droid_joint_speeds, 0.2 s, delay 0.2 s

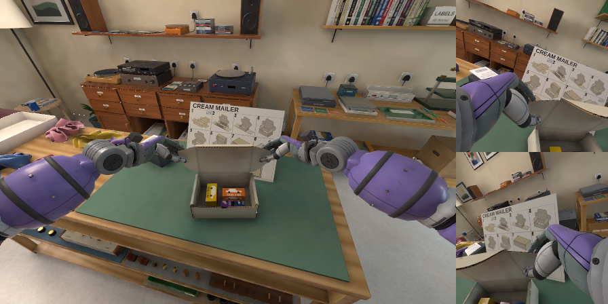R joints 72 50 -58 95 62 -32 69, 608 -120 1006, 15 77 -62, 98 -19 0, 31, tips 15 24 124, 21 69 125, 4 70 125, -12 71 121. L joints 66 53 -50 97 63 -34 67, 604 154 1007, 18 -76 -62, -97 -23 0, 31, tips 15 -24 124, 21 -70 125, 4 -70 125, -13 -70 121. Torso joints 472. Base. Head 0 38. Camera 153 0 1374, 79 0 -62, 0 -100 0

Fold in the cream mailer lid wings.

[0.00, 0.00, 0.00, 0.00, 0.00, 0.00, 0.00, 0.79, 0.000, 0.005, 0.000, 0.000, -0.005, 0.000, 0.000, -0.005, 0.000, 0.000, -0.010, 0.000, 0.00, 0.00, 0.00, 0.00, 0.00, 0.00, 0.00, 0.79, 0.000, -0.005, 0.000, 0.000, 0.005, 0.000, 0.000, 0.014, 0.000, 0.000, 0.010, 0.000, 0.000, 0.000, 0.000, 0.00, 0.00, 0.00]
